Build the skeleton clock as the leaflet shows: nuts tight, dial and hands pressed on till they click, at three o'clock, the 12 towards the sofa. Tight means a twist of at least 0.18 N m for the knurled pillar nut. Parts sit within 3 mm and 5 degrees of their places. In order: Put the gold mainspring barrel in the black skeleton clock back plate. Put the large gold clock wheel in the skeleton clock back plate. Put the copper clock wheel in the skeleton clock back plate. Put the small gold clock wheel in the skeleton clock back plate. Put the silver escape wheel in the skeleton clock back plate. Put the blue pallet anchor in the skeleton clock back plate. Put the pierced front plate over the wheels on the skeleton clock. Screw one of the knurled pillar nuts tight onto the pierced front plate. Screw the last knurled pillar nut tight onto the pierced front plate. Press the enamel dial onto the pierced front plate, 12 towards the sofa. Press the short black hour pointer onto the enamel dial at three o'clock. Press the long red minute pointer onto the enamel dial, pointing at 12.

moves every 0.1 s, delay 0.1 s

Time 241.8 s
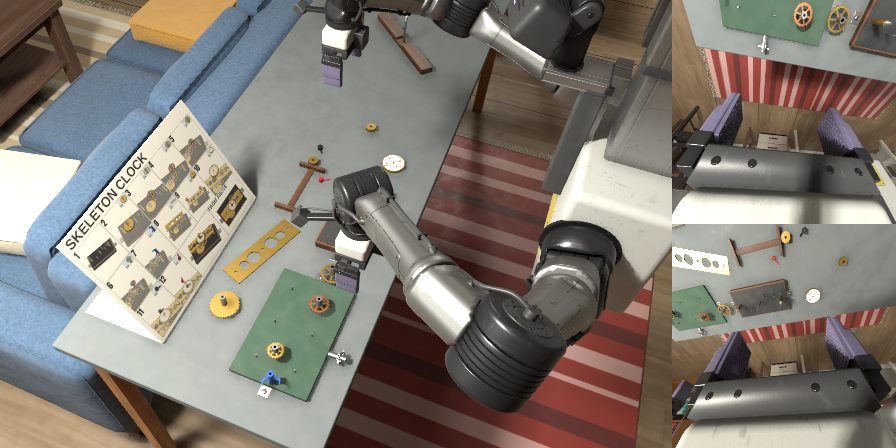C552 R501700506500600500539500592094e565688544 L508717397500600500539500592094e544652326

hold
B500500503
B500500512
B500500524
B500500536
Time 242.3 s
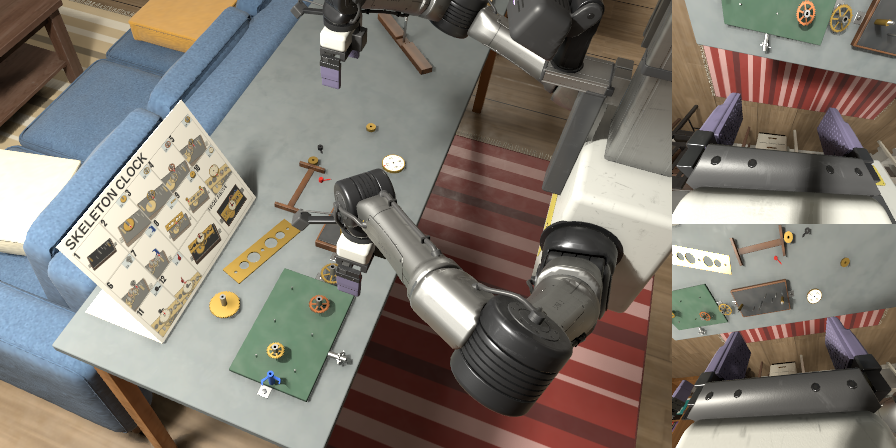C552 R499700502500600500536500593094e561688542 L509717393500600500536500593094e547652323

B500500547
B500500557
B500500565
B500500571
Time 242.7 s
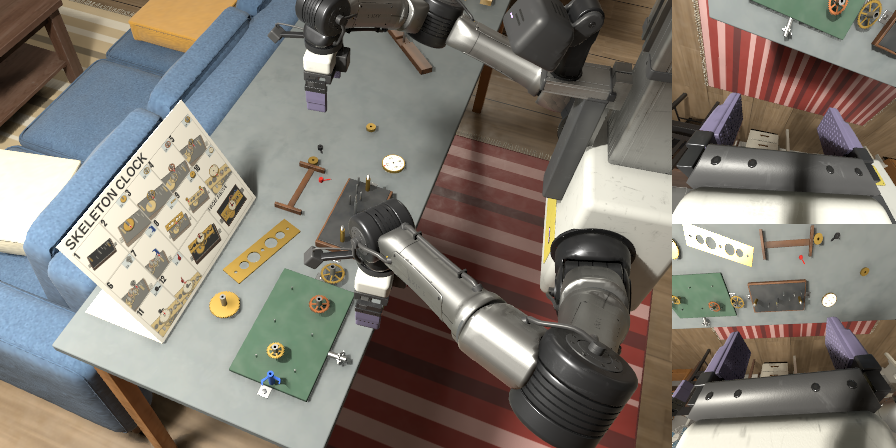C552 R490700481500600500521500598094e545688530 L517717375500600500521500598094e565652312

B500500577
B500500580
B500500581
B500500580
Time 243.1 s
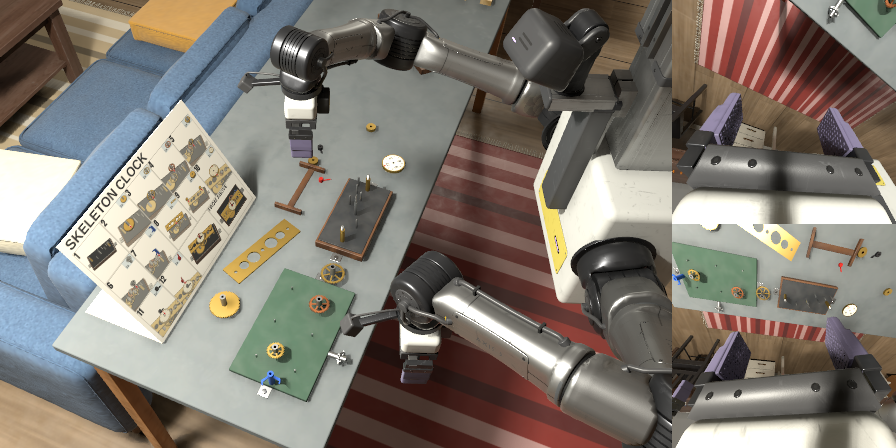C552 R482700449500600500498500600094e524688509 L532717352500600500498500600094e594652302

B500500578
B500500572
B500500566
B500500558
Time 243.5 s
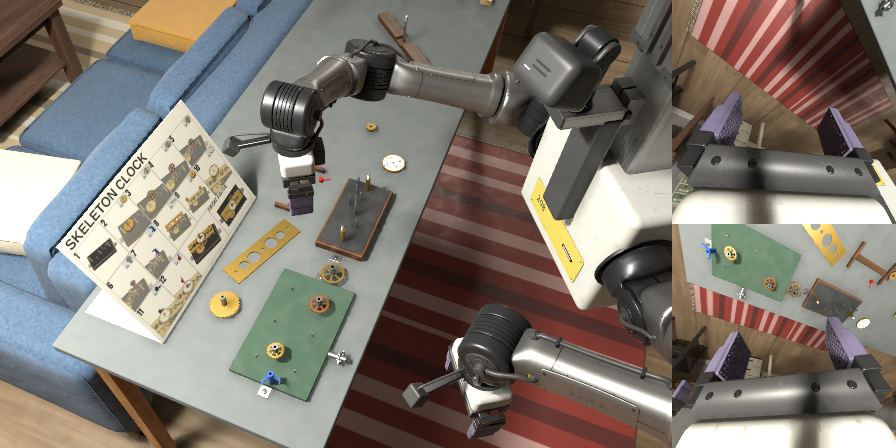C552 R482700415500600500474500597094e510688486 L554717333500600500474500597094e623652298

B500500549
B500500538
B500500527
B500500515
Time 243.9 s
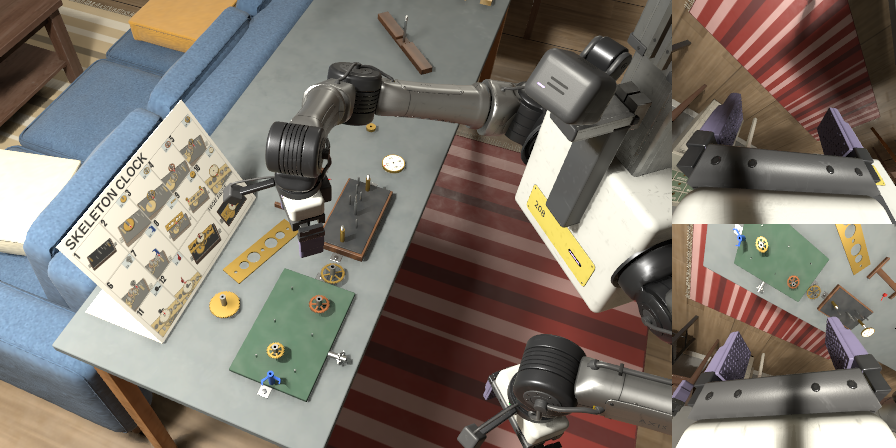C552 R484700401500600500465500594094e504688472 L564717326500600500465500594094e638652299

hold
hold
hold
hold
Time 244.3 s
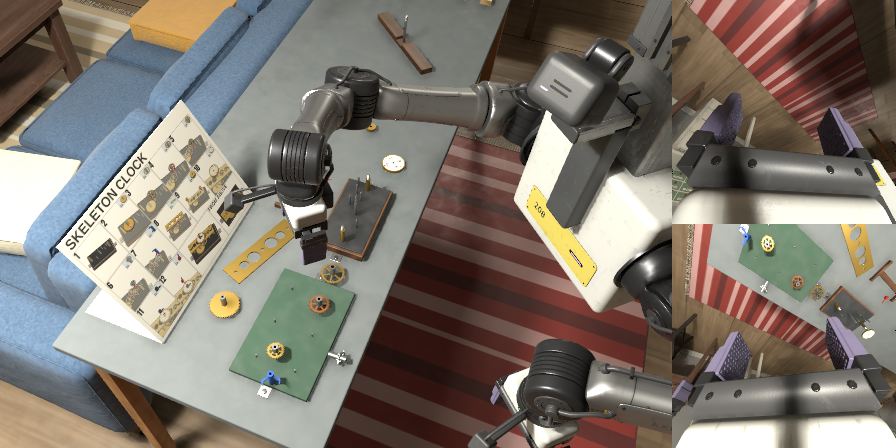C552 R484700400500600500464500593094e504688471 L565717326500600500464500593094e639652299

hold
R495508502500503500460e500498506
R488518504500506500460e499499509
R480530507500509500460e499498514
R474539509500512500460e499499515
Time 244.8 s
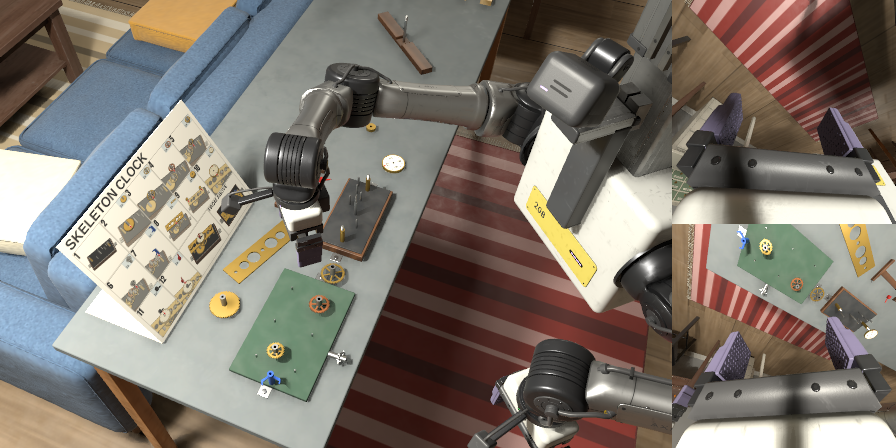C552 R481705401500600500469500595088e504688474 L565717326500600500464500593094e639652299

R468547512500515500460e497509513
R465552512500517500460e495522507
R464554512499517500462e495526505
R465554512499517500500e496528503
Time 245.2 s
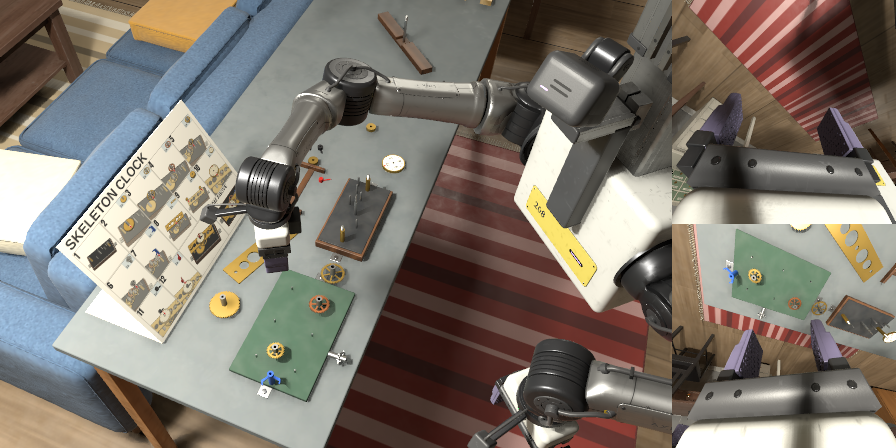C552 R468725405501600501491499600052e502695478 L565717326500600500464500593094e640652299

R464554513500517501500e497527499
R464555512500518501500
R464554512500517501500
R465553512500517500500
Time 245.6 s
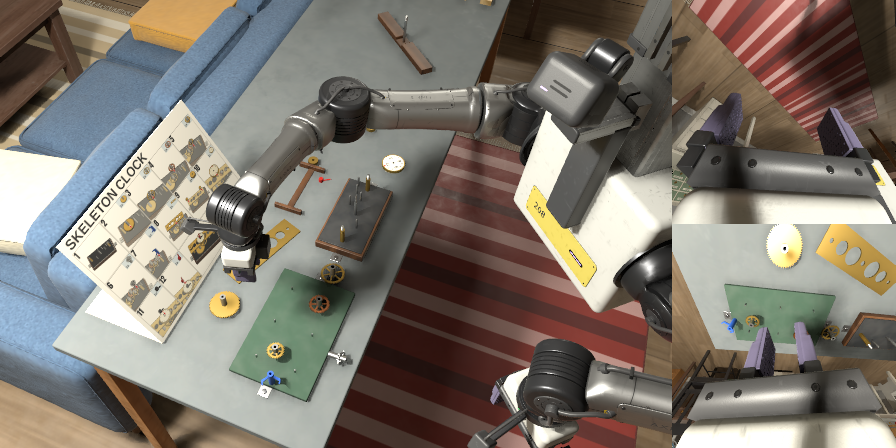C552 R453748411500600500517500599028e501706476 L565717326500600500464500593094e640652299

R468550510500515500500
R473544508500514501500
R482532506500510501500
R489522504500506501500
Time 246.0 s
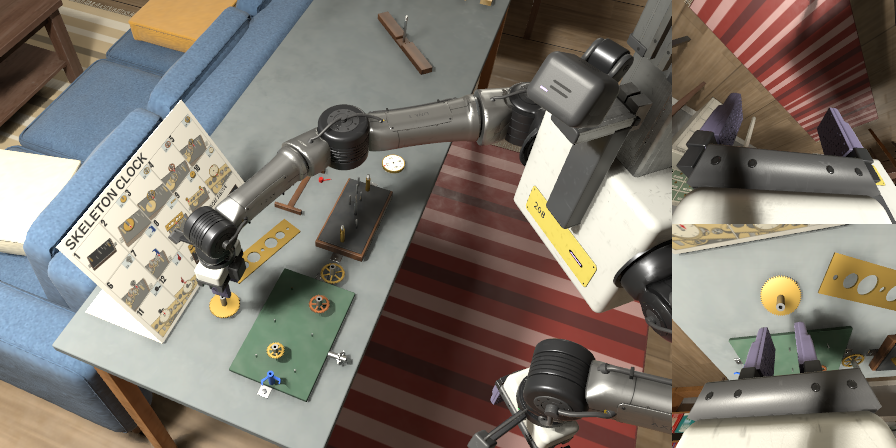C552 R440767415500600500537500593028e502716467 L565717326500600500464500593094e640652299

R495511501
hold
hold
hold
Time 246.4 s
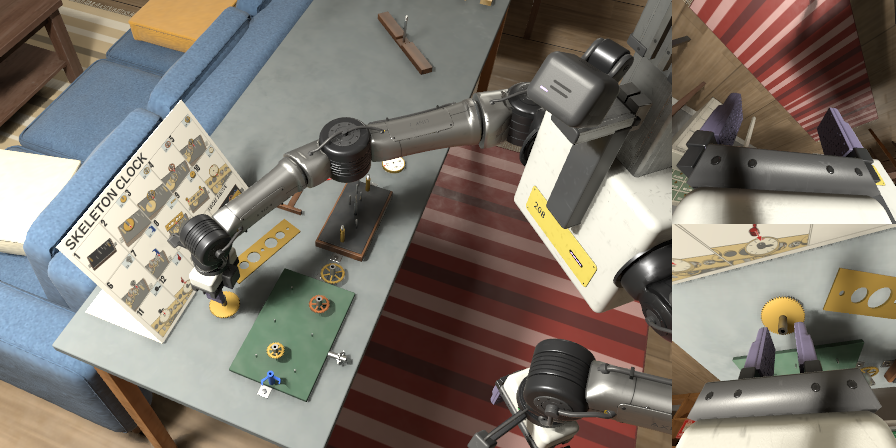C552 R439771416500600500540500592028e503717465 L565717326500600500464500593094e640652299

R499505499500501500500
R498510499
R499513499
R500513499
